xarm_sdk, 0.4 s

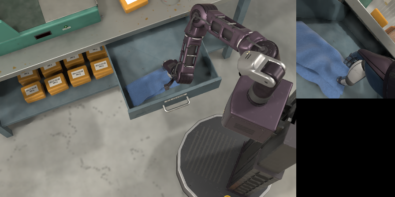R 409 -157 725, 0 0 -100, 81 -59 0, 40, tips 13 13 104, 17 66 105, 3 66 105, -11 67 102, -23 68 92. Camera 147 504 2571, 15 -27 -95, -91 -41 -3
arm.set_servo_cartesian([408.7, -156.9, 724.9, 179.7, 0.0, 53.7])
arm.set_gripper_position(425)
arm.move_thumb(12.8, 12.9, 104.2)
arm.move_index(17.4, 65.8, 104.9)
arm.move_middle(3.3, 65.7, 104.8)
arm.move_ring(-10.7, 66.6, 102.4)
arm.move_little(-23.5, 68.3, 91.9)

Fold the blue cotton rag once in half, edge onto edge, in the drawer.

arm.set_servo_cartesian([409.1, -157.1, 721.1, 179.7, 0.0, 53.8])
arm.move_thumb(12.9, 12.5, 104.3)
arm.move_index(17.4, 65.8, 104.8)
arm.move_middle(3.3, 65.5, 104.6)
arm.move_ring(-10.8, 66.4, 102.3)
arm.move_little(-23.5, 68.5, 91.9)
